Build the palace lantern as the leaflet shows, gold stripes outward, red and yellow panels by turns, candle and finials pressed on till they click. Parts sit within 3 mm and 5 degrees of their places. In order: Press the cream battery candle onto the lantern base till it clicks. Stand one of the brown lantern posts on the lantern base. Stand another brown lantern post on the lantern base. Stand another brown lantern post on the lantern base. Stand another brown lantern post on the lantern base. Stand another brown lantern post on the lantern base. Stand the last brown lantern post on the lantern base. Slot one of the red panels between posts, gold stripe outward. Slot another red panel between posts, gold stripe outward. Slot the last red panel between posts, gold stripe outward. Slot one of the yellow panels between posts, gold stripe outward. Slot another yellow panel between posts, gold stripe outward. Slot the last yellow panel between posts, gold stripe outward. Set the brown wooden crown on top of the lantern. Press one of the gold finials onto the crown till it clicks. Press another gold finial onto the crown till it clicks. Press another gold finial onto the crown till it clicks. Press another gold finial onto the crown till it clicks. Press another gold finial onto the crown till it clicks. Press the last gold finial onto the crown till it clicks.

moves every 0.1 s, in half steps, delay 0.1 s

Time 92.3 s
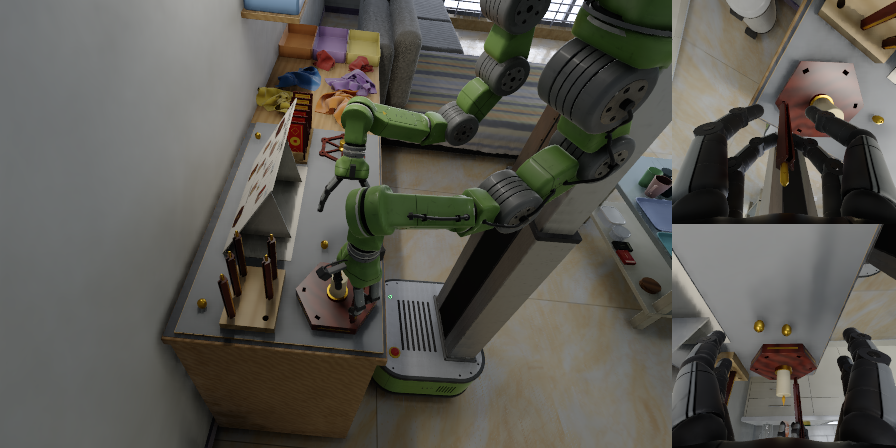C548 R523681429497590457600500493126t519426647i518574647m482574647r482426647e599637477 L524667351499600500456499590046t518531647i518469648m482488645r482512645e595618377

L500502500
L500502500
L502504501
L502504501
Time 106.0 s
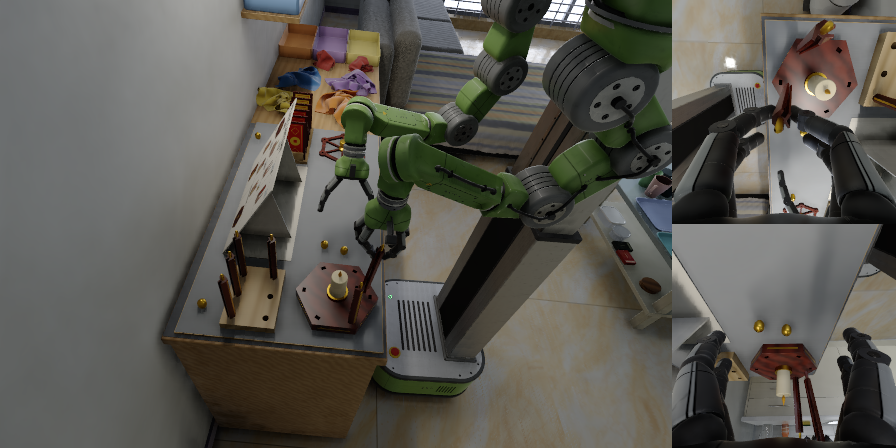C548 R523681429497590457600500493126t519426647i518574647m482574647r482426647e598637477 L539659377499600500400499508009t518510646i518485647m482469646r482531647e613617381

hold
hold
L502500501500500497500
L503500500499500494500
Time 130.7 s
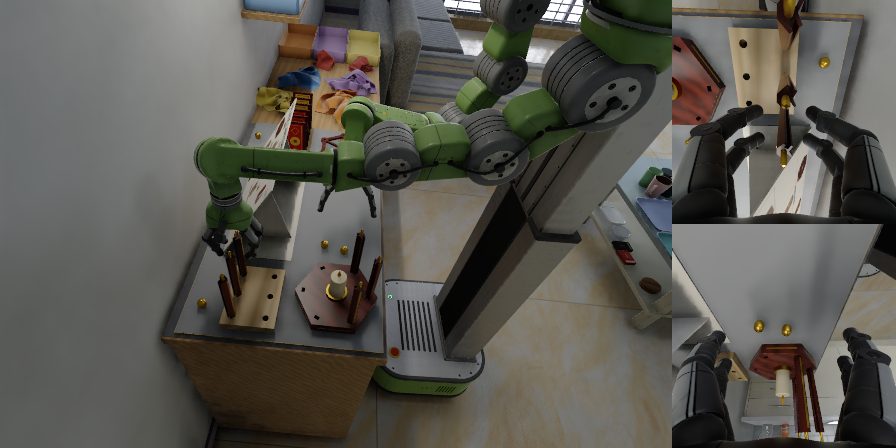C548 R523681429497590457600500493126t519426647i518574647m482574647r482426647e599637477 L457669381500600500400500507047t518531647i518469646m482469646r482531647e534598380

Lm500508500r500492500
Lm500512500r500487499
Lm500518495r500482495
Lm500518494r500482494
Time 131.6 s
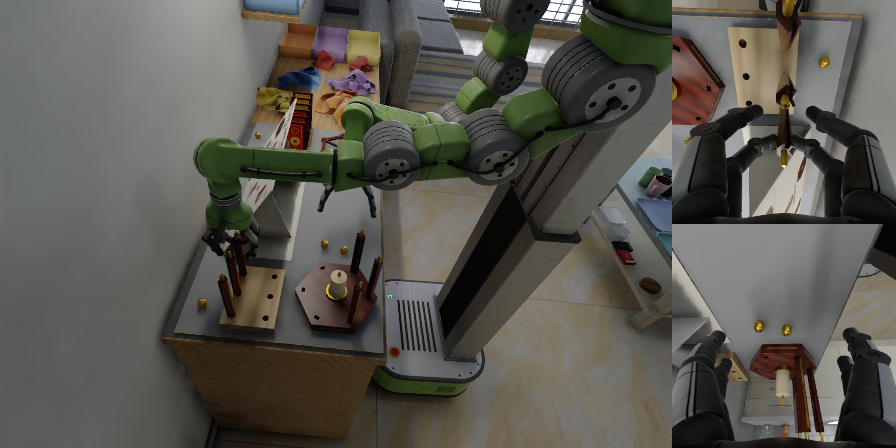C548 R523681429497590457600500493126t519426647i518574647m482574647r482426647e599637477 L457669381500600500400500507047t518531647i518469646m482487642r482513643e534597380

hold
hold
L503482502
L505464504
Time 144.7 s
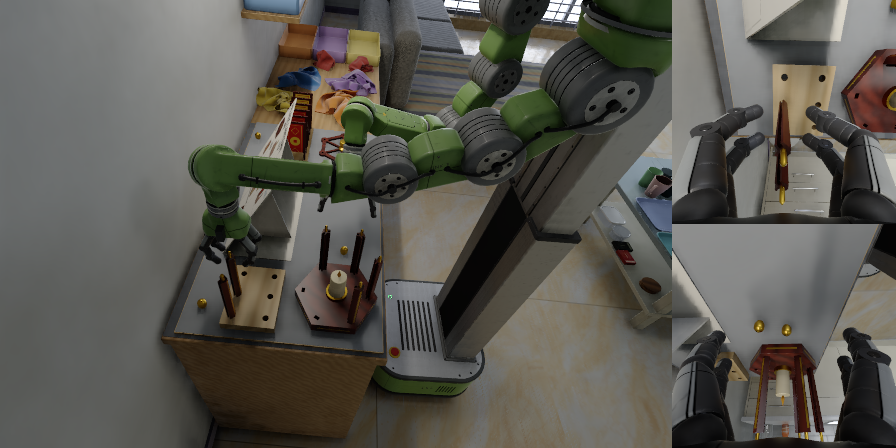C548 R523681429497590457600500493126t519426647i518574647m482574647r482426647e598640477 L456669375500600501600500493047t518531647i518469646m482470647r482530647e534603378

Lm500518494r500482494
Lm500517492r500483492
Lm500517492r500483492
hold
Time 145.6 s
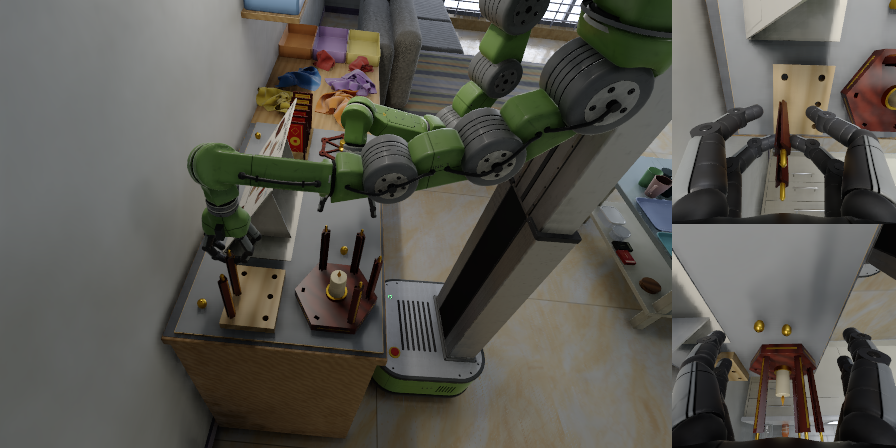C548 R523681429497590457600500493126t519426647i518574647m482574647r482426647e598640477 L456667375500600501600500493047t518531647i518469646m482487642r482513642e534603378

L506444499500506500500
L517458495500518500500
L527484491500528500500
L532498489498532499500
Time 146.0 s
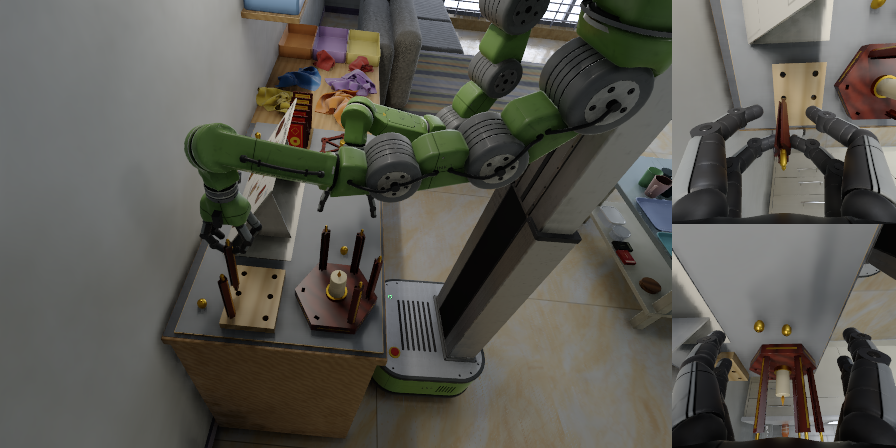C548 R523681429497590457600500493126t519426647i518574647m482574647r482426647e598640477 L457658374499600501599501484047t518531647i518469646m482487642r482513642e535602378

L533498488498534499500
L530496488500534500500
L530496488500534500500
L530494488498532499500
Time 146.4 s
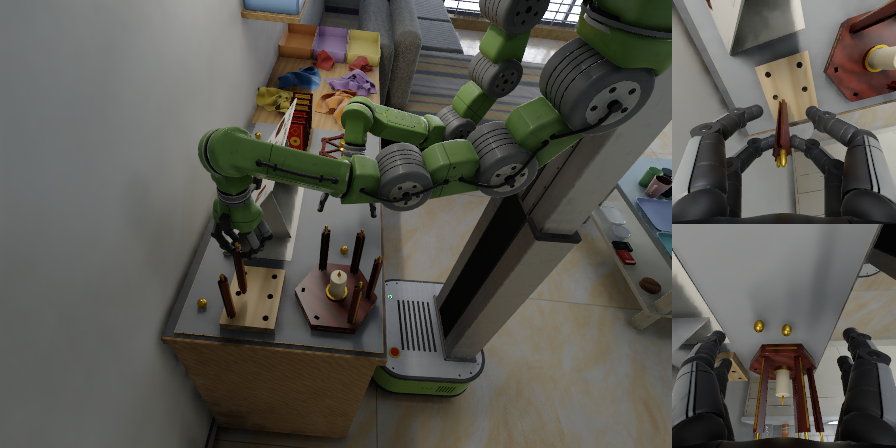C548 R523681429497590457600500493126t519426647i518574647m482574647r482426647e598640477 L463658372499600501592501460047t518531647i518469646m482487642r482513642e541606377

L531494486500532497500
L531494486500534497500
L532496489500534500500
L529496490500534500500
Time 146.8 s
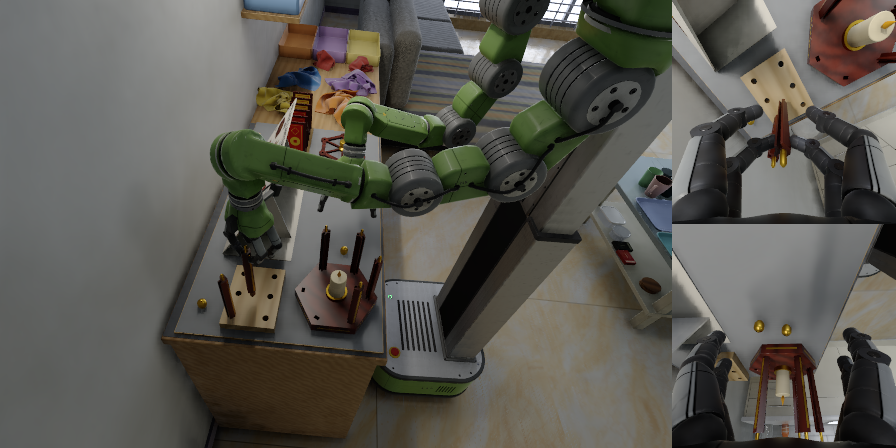C548 R523681429497590457600500493126t519426647i518574647m482574647r482426647e598640477 L470657369500600500579500439047t518531647i518469646m482487642r482513642e546608375

L529498490498534499500
L529498490498534499500
L530500491500532500500
L530500491500532500500
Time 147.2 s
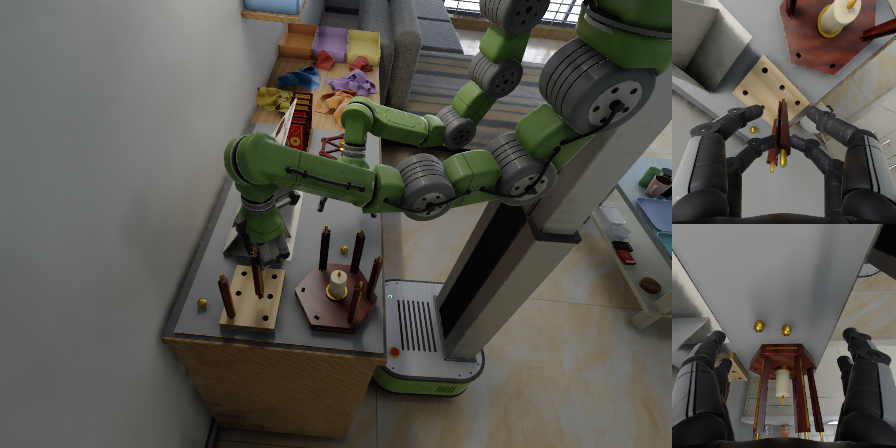C548 R523681429497590457600500493126t519426647i518574647m482574647r482426647e598640477 L475657367500600500561500421047t518531647i518469646m482487642r482513642e551610375

L529500490498534499500
L530498488498534499500
L532498489501534498500
L533498488501532498500
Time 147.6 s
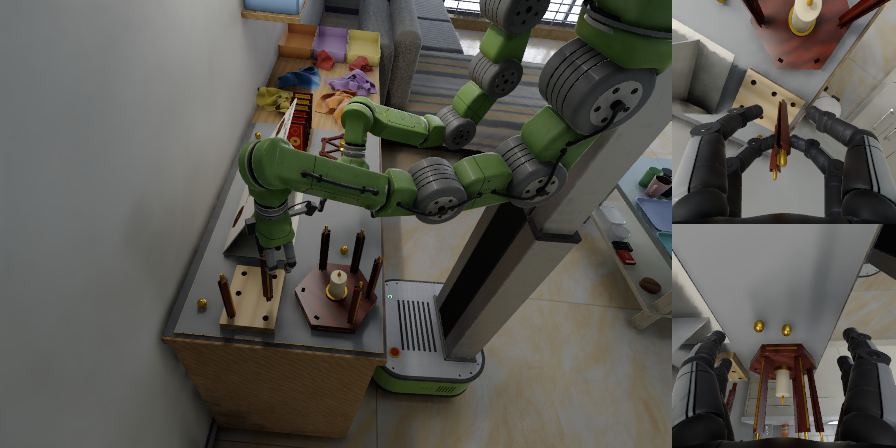C548 R523681429497590457600500493126t519426647i518574647m482574647r482426647e598640477 L482657364500600500539500408047t518531647i518469646m482487642r482513642e556611374

L534500486498532499500
L537500486498534499500
L537502489500534500500
L536502490500534500500
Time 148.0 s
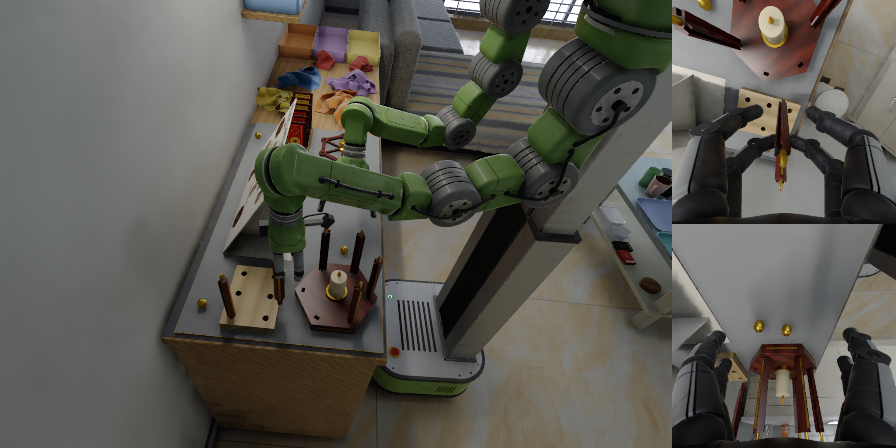C548 R523681429497590457600500493126t519426647i518574647m482574647r482426647e598640477 L489657361500600500515500401047t518531647i518469646m482487642r482513642e563612374

L536502487498534499500
L534500486498534499500
Re498502499 L534500486500532500500e528492500
L536500487500532500500
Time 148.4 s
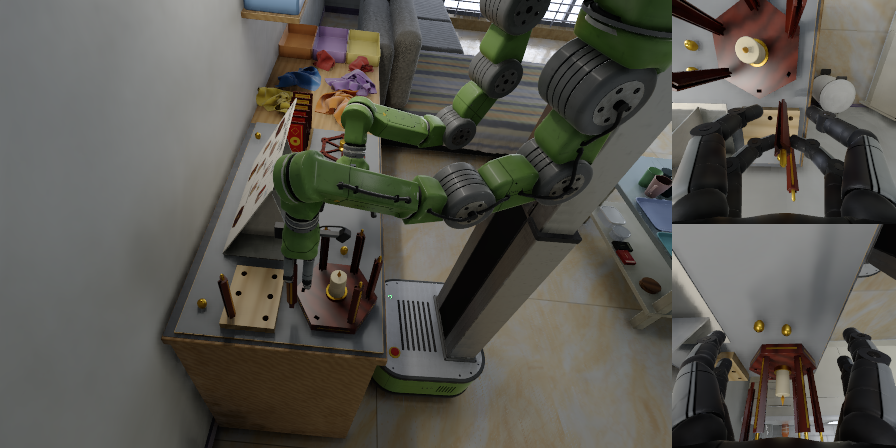C548 R523681429497590457600500493126t519426647i518574647m482574647r482426647e598640477 L496658359500600500490500401047t518531647i518469646m482487642r482513642e569613373

L537502486500534500500
L534502486500534500500
L534502486498534499500
L536502487498534499500
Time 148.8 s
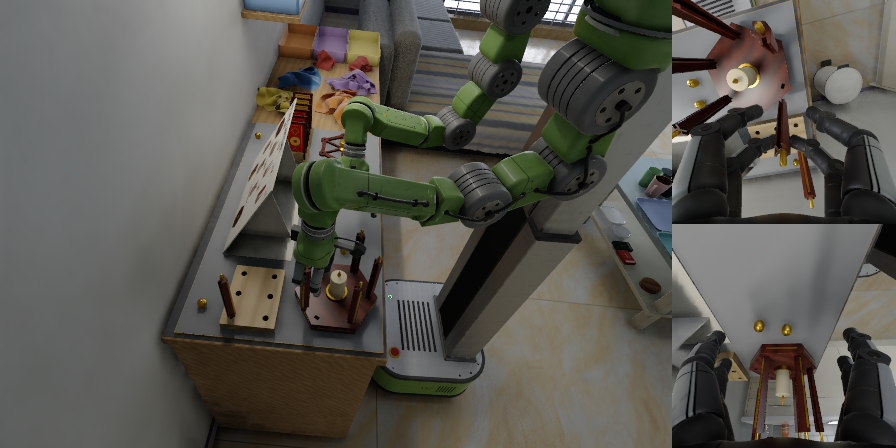C548 R523681429497590457600500493126t519426647i518574647m482574647r482426647e598640477 L503659355499600500466500406047t518531647i518469646m482487642r482513642e576612374

L536502487498532499500
L530500491500526500500
L522500495500518500500
L511500499501510498500
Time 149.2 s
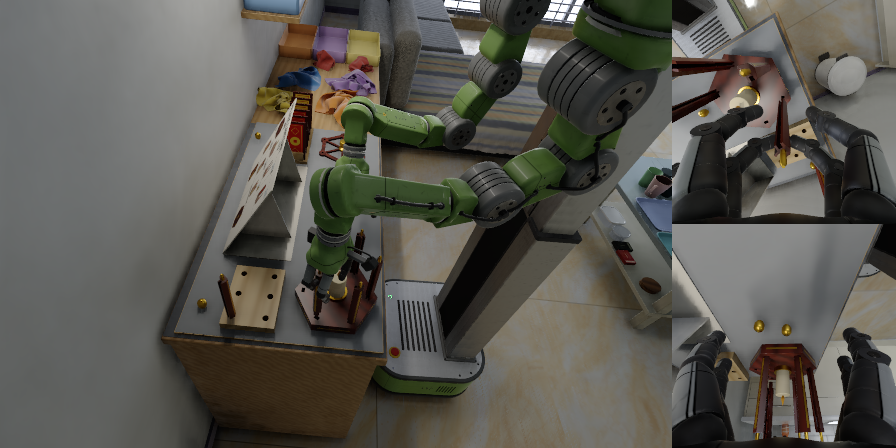C548 R523681429497590457600500493126t519426647i518574647m482574647r482426647e598640477 L510659353499600500446499416047t518531647i518469646m482487642r482513642e582612374

hold
L502498501498500499500
hold
hold
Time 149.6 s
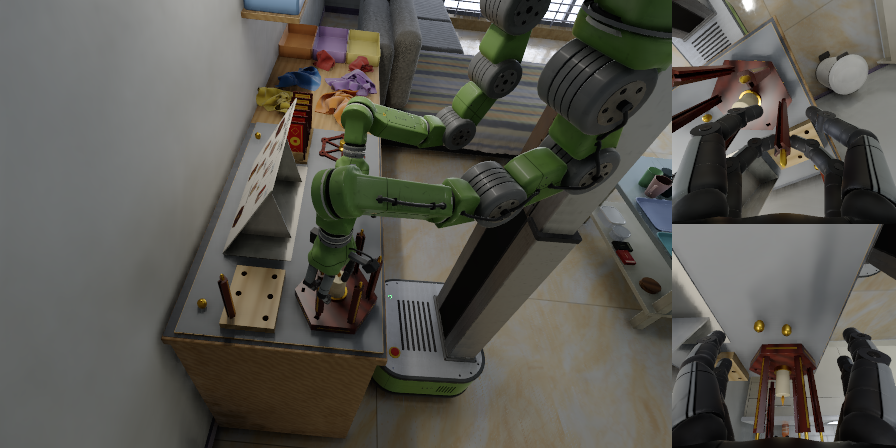C548 R523681429497590457600500493126t519426647i518574647m482574647r482426647e598640477 L510659353500600500444500417047t518531647i518469646m482487642r482513642e583611374

L502500501
L499504502
L496506502
L497508500497500500500
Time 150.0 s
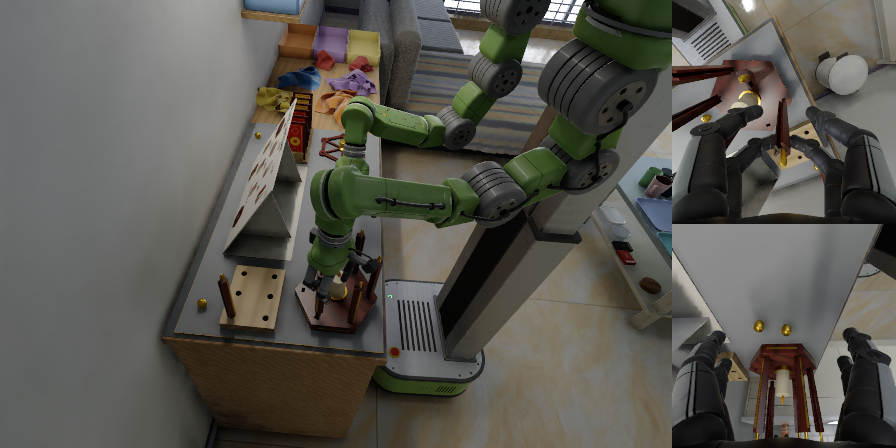C548 R523681429497590457600500493126t519426647i518574647m482574647r482426647e598640477 L510660353500600499444500417047t518531647i518469646m482487642r482513642e583611374

L498508499
L500506500
L502502501
L503502502
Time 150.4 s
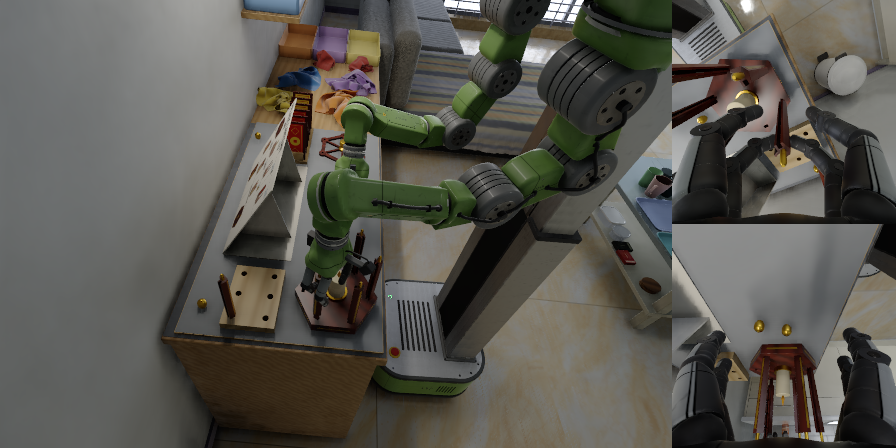C548 R523681429497590457600500493126t519426647i518574647m482574647r482426647e598640477 L509662353501600498444499417047t518531647i518469646m482487642r482513642e582612374

L504502501
L503502500
L502502501
L502502501
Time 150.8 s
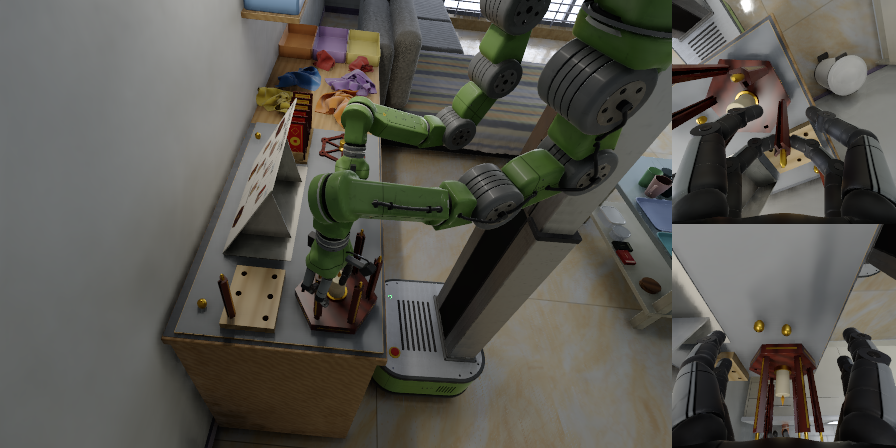C548 R523681429497590457600500493126t519426647i518574647m482574647r482426647e598640477 L509662353500600498444499417047t518531647i518469646m482487642r482513642e582613374

L502502501
L503504500
L503506500
L502506501
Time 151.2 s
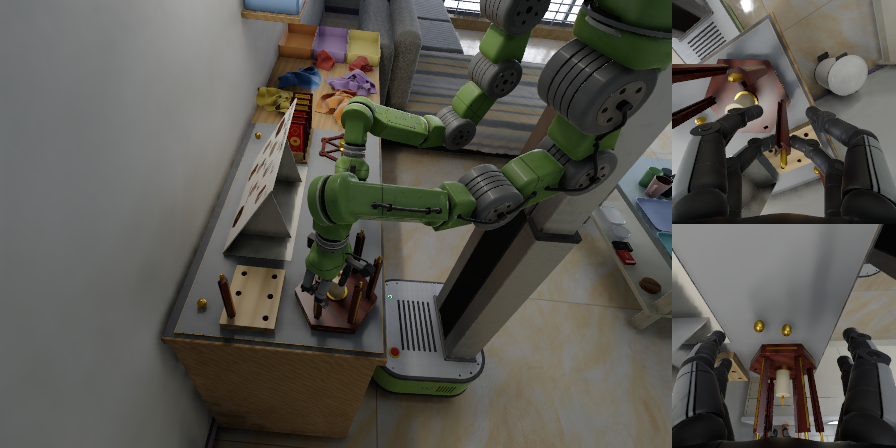C548 R523681429497590457600500493126t519426647i518574647m482574647r482426647e598640477 L509664353500600498444499417047t518531647i518469646m482487642r482513642e582613374

L502504501
L502502501
L502504501
L502504501
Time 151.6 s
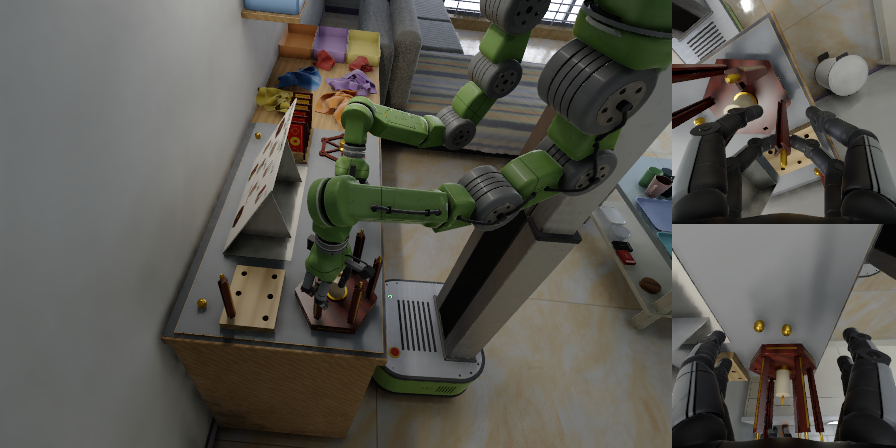C548 R523681429497590457600500493126t519426647i518574647m482574647r482426647e598640477 L509665353500600498444499417047t518531647i518469646m482487642r482513642e582614374

L503504500
L503504500
hold
L502502501
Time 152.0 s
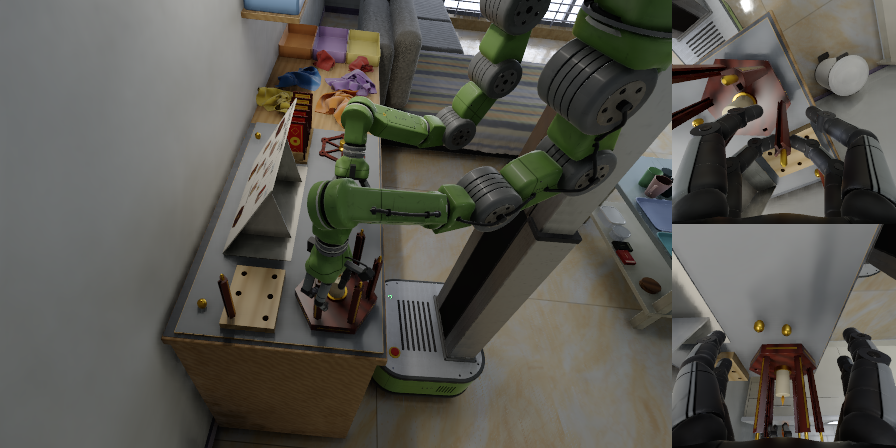C548 R523681429497590457600500493126t519426647i518574647m482574647r482426647e598640477 L509666352500600498444499417047t518531647i518469646m482487642r482513642e583615374

L502504501
L502506501
L503504500
L504504501
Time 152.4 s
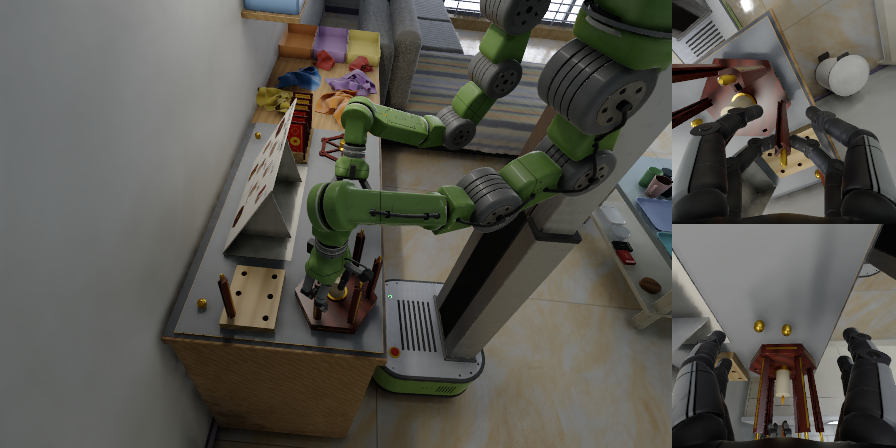C548 R523681429497590457600500493126t519426647i518574647m482574647r482426647e598640477 L509667352500600498444499417047t518531647i518469646m482487642r482513642e583615374

L503504502
L502506504
L500506503
L503506502
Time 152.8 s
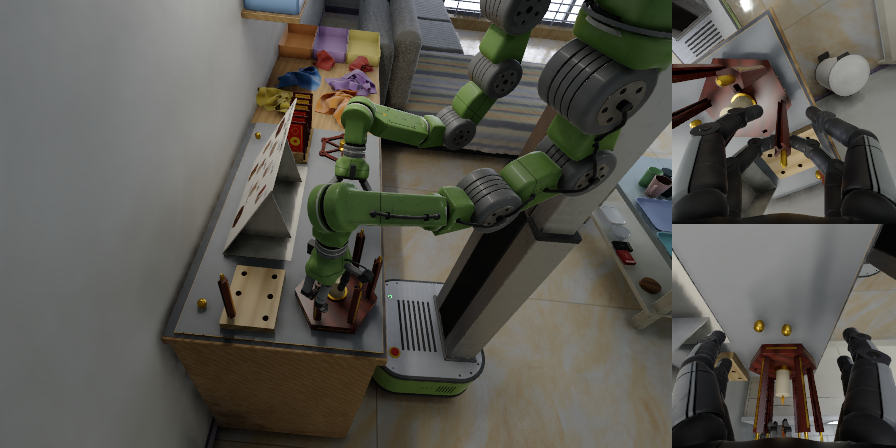C548 R523681429497590457600500493126t519426647i518574647m482574647r482426647e598640477 L509668353500600498444499417047t518531647i518469646m482488642r482513642e583616374

L504508501
hold
L502508501
hold
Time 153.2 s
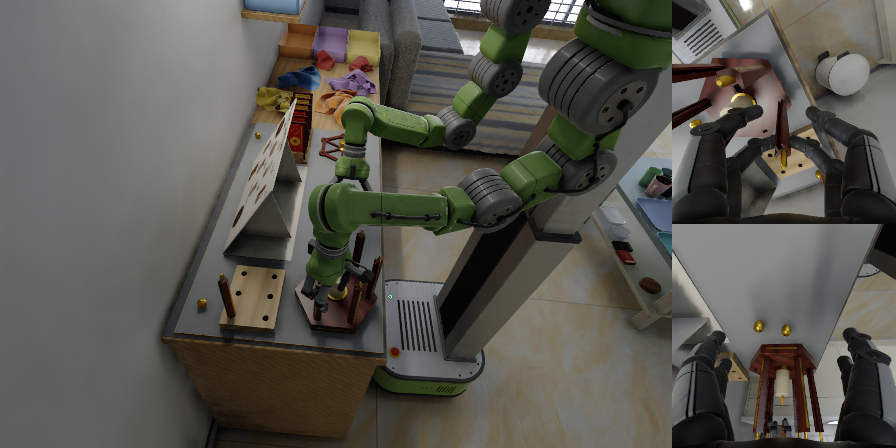C548 R523681429497590457600500493126t519426647i518574647m482574647r482426647e598640477 L509668353500600498444498417047t518531647i518469646m482488641r482513642e583616374

hold
Lm500504498r500496498
Lm500492498r500508498
hold
Lm500492497r500508497
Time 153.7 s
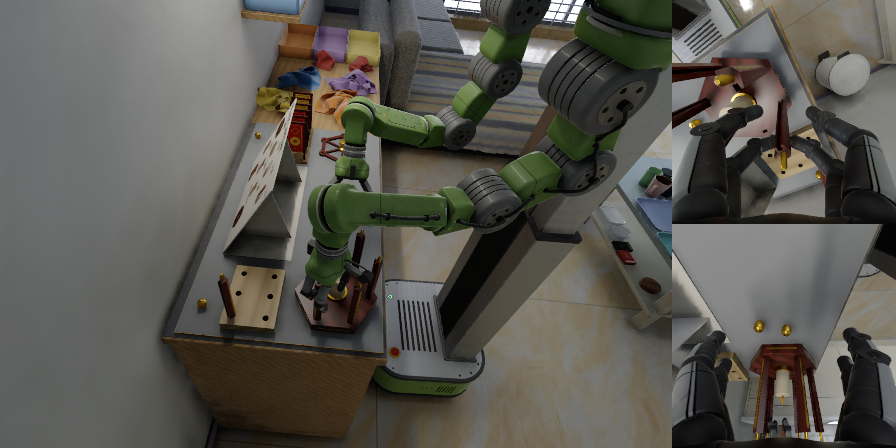C548 R523681429497590457600500493126t519426647i518574647m482574647r482426647e598640476 L509669353500600498444499417047t518531647i518469646m482486641r482514641e583616374

L503498500m500487501r500513501
Lm500488504r500512504
Lm500495504r500505504
Lm500499503r500501503
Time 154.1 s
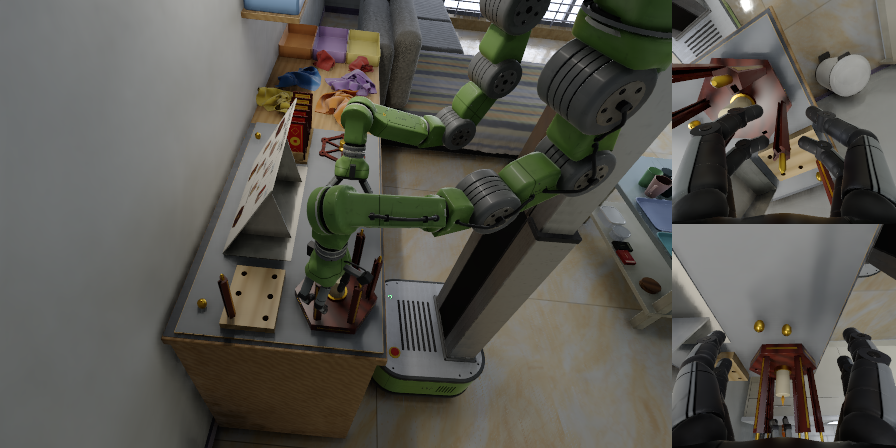C548 R523681429497590457600500493126t519426647i518574647m482574647r482426647e598640477 L509670353500600498444499417047t518531647i518469646m482473641r482528641e583616374

Lm500500503r500501503
Lm500498503r500502503
Lm500498503
hold
L502496501
L502482501
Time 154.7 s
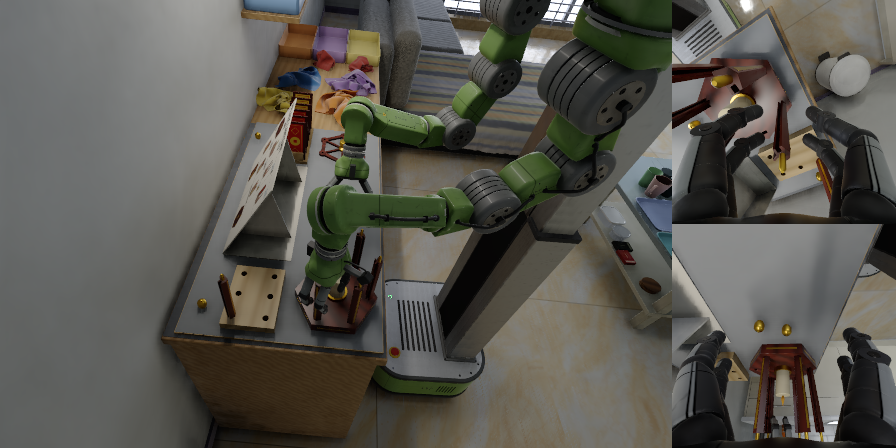C548 R523681429497590457600500493126t519426647i518574647m482574647r482426647e598640477 L509670353500600498444499417047t518531647i518469646m482469646r482531646e583616374

L503464500
L504444498
L504430498
L500430500501494498500
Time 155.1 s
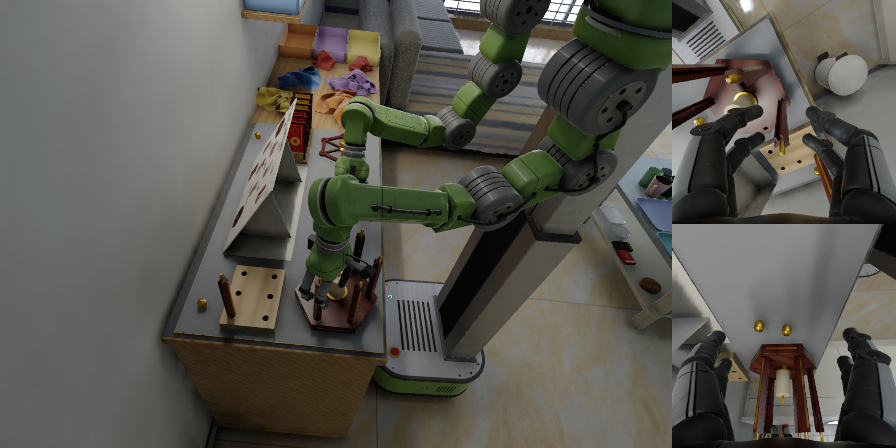C548 R523681429497590457600500493126t519426647i518574647m482574647r482426647e598640477 L509663352500600498444498417047t518531647i518469646m482469647r482531646e583613374

L493436502501488498500
L482460503500478500500
L475482506500470500500
L469494506500466500500
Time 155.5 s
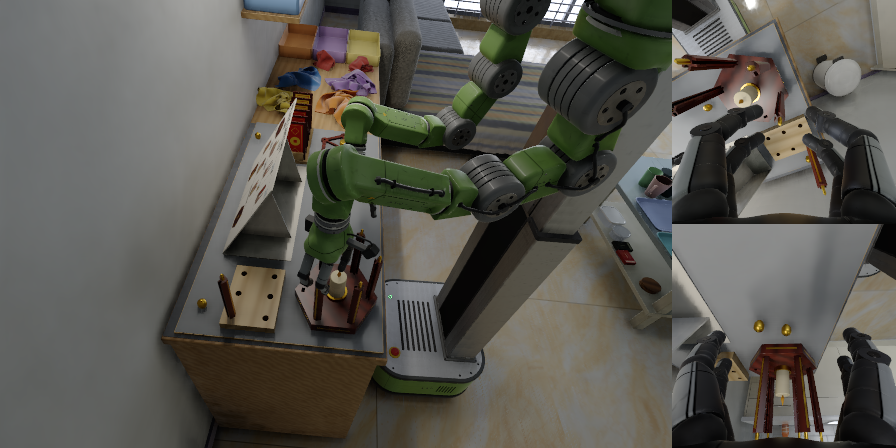C548 R523681429497590457600500493126t519426647i518574647m482574647r482426647e598640477 L507650353500600499452499412047t518531647i518469646m482469647r482531646e579607373

L468496505500464500500
L468496505502464501500
L471494505502464501500
L472496506502464501500
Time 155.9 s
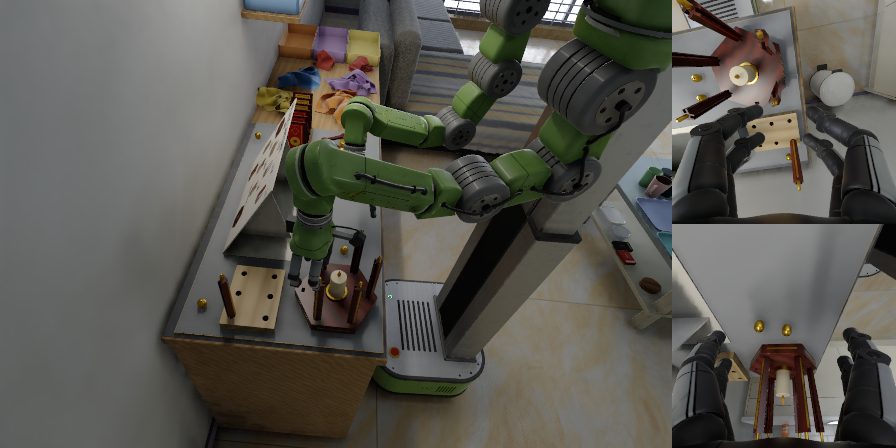C548 R523681429497590457600500493126t519426647i518574647m482574647r482426647e598640477 L500649354501600499476499403047t518531647i518469646m482469647r482531646e572607372

L472496506499466502500
L473496504499466502500
L473496504502464501500
L472496503502464501500
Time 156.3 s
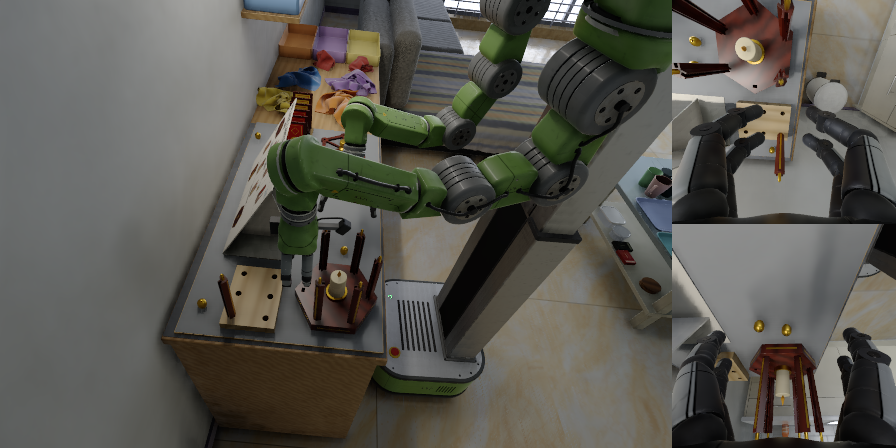C548 R523681429497590457600500493126t519426647i518574647m482574647r482426647e598640477 L493649354501600499502499400047t518531647i518469646m482469647r482531646e566608371

L471496505499464502500
L471496505499464502500
L471496505502466501500
L471496505502466501500
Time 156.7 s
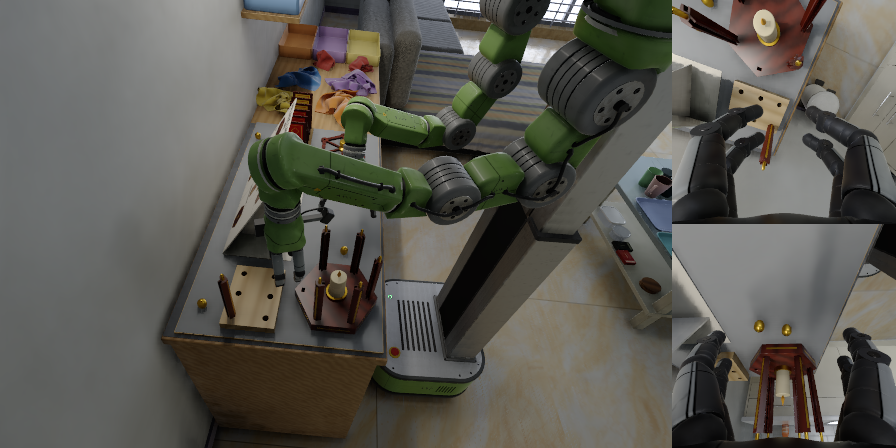C548 R523681429497590457600500493126t519426647i518574647m482574647r482426647e598640477 L487649355501600500529499404047t518531647i518469646m482469647r482531646e559608371

L471498505500464503500
L469498506499464502500
L468498508499464502500
L468498508499464502500
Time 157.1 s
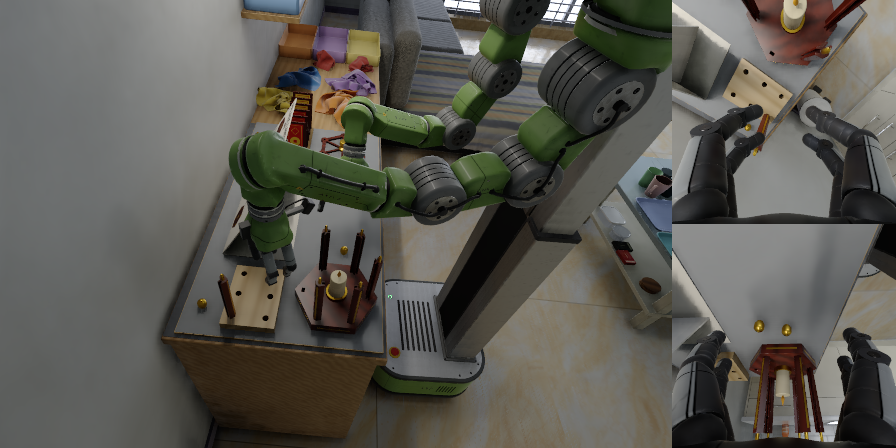C548 R523681429497590457600500493126t519426647i518574647m482574647r482426647e598640477 L480648356501600500553500415047t518531647i518469646m482469647r482531646e552607370

L471500508502466501500
L471500508502466501500
L470500509499464502500
L468500508499464502500
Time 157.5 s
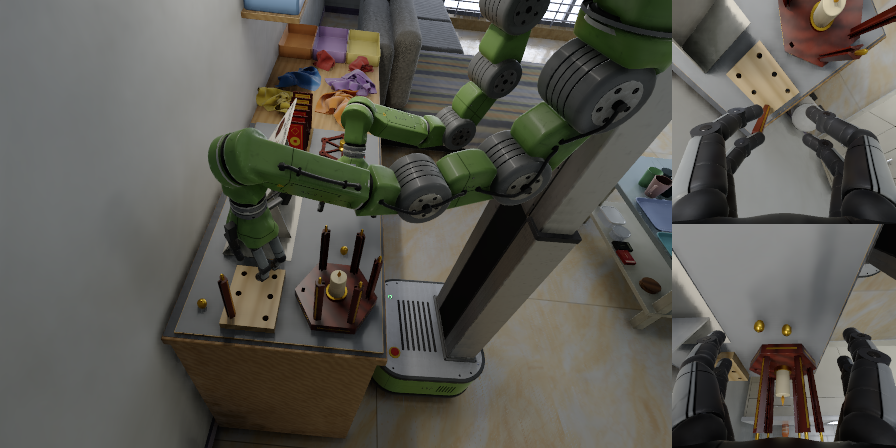C548 R523681429497590457600500493126t519426647i518574647m482574647r482426647e598640477 L472649357501600501573500432047t518531647i518469646m482469647r482531646e546606370

L468502508500464503500
L469502506500466503500
L471500508499466502500
L471498508500464500500
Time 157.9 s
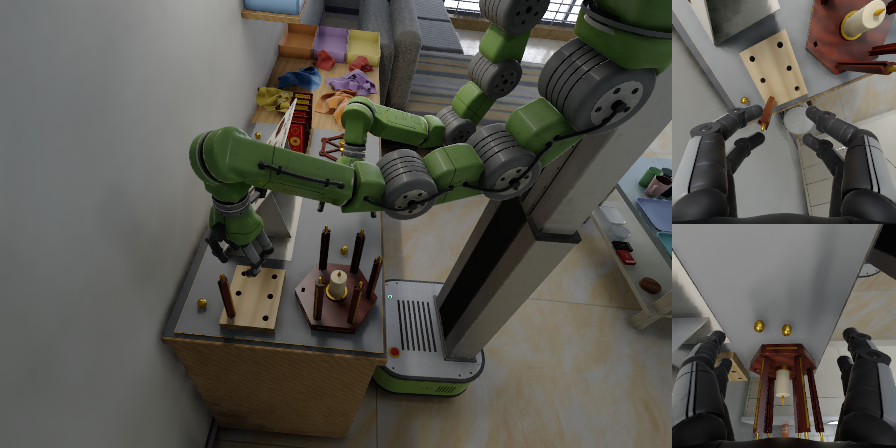C548 R523681429497590457600500493126t519426647i518574647m482574647r482426647e598640477 L465650358500600501589500454047t518531647i518469646m482469647r482531646e540605370

L469498506502464501500
L471500505500464503500
L472504506499466502500
L478524505499474502500
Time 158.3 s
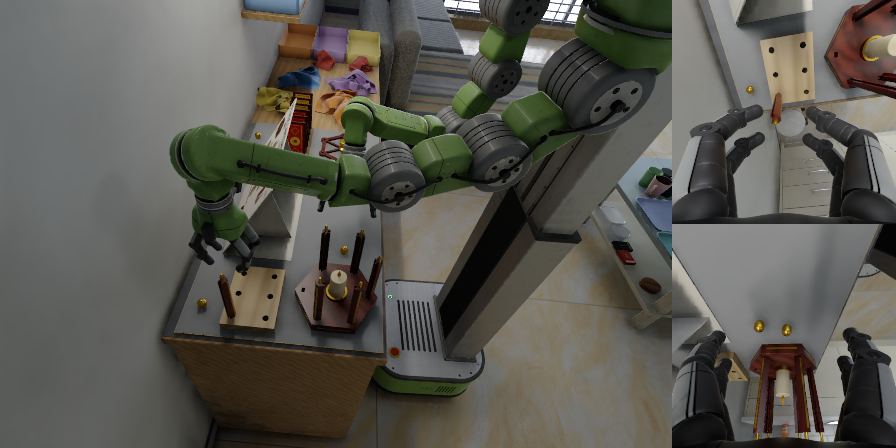C548 R523681429497590457600500493126t519426647i518574647m482574647r482426647e598640477 L458650359500600501598500479047t518531647i518469646m482469647r482531646e534600370

L485544506500484503500
L496562505500492503500
L502568504
L506558502
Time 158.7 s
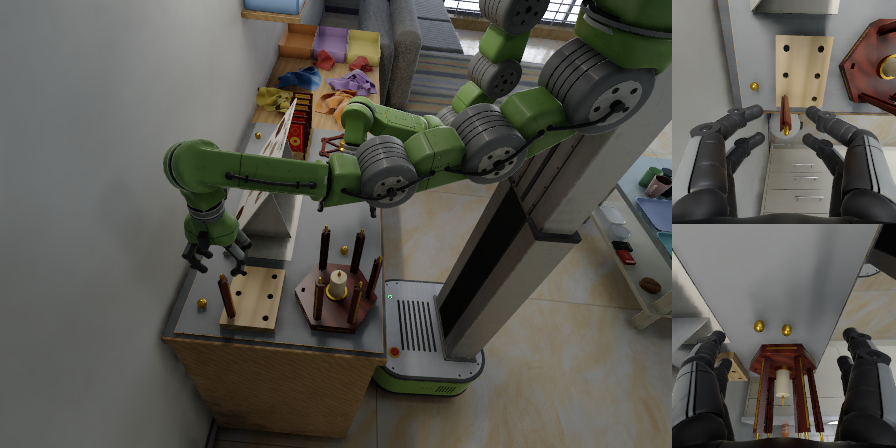C548 R523681429497590457600500493126t519426647i518574647m482574647r482426647e598640477 L454659360500600501600500493047t518531647i518469646m482469647r482531646e531599371

L504542501
L503522500
L503506500500500500500
hold
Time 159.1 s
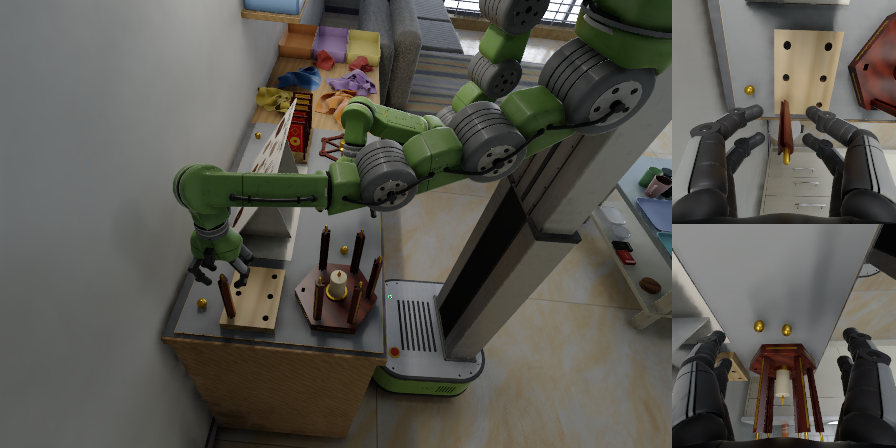C548 R523681429497590457600500493126t519426647i518574647m482574647r482426647e598640477 L454669360500600501600500493047t518531647i518469646m482469647r482531646e531601371

hold
L506498502
L509498502
hold
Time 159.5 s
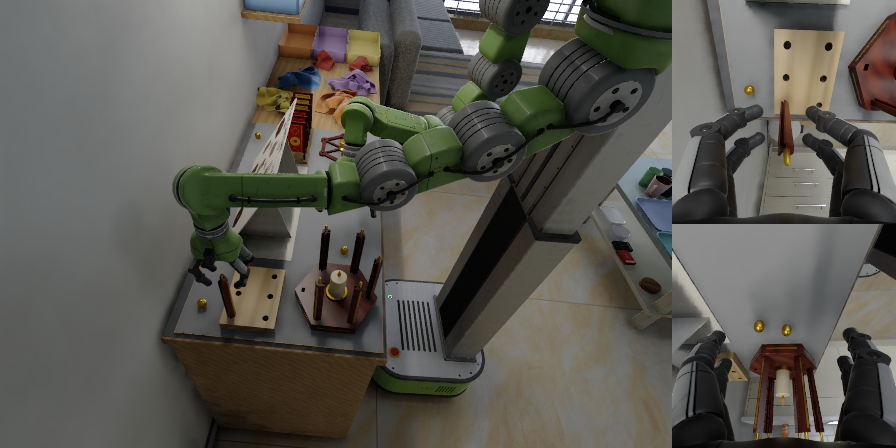C548 R523681429497590457600500493126t519426647i518574647m482574647r482426647e598640477 L454669360500600501600500493047t518531647i518469646m482469647r482531646e531601371

hold
hold
Lm500510500r500490500
Lm500514499r500487499
Lm500518495r500482495
